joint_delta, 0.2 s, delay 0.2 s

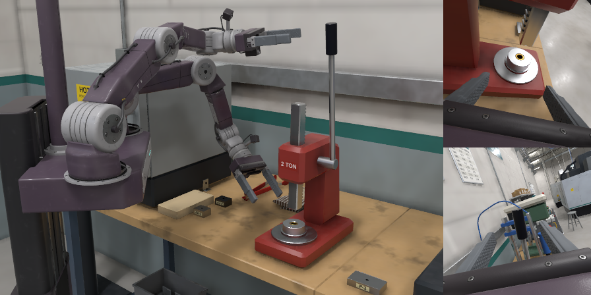R joints -57 50 50 -96 89 -73, 554 97 646, 85 -51 10, -50 -86 -11, 80. L joints 30 72 89 77 54 -151, 511 206 142, 40 -68 -61, -83 -56 8, 100. Torso joints 889. Camera 255 -1234 723, 8 96 -28, 100 -8 -1

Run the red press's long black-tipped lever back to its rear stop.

R499500501500501500500
